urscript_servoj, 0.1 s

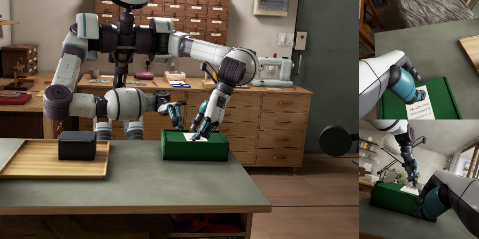R joints 86 18 -92 116 -24 -100 105, 681 139 920, 71 15 -69, 70 -24 67, 3, tips 21 41 153, 24 75 155, 9 54 93. L joints 109 37 -81 70 97 -71 36, 865 137 970, -46 -39 -80, -89 14 44, 16, tips 21 -33 153, 23 -84 155, 9 -54 93. Torso joints 434. Base. Camera 2190 -320 1361, -93 28 -24, 27 96 6
servoj([1.5060, 0.3198, -1.6137, 2.0246, -0.4197, -1.7397, 1.8410]) # right
rq_move(248) # right
set_thumb([0.021, 0.041, 0.153]) # right
set_index([0.024, 0.075, 0.155]) # right
set_middle([0.009, 0.054, 0.093]) # right
servoj([1.9084, 0.6411, -1.4151, 1.2303, 1.6943, -1.2343, 0.6326]) # left
rq_move(221) # left
set_thumb([0.021, -0.033, 0.153]) # left
set_index([0.023, -0.084, 0.155]) # left
set_middle([0.009, -0.054, 0.093]) # left
set_torso([0.434])
set_base([0.000, 0.000, 0.0000])

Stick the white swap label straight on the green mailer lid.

servoj([1.5065, 0.3186, -1.6120, 2.0222, -0.4175, -1.7370, 1.8403]) # right
rq_move(247) # right
set_thumb([0.021, 0.041, 0.154]) # right
set_index([0.023, 0.076, 0.155]) # right
servoj([1.9256, 0.5418, -1.4278, 1.0747, 1.7368, -1.3567, 0.6014]) # left
set_index([0.022, -0.083, 0.155]) # left
set_base([0.000, 0.000, -0.0001])
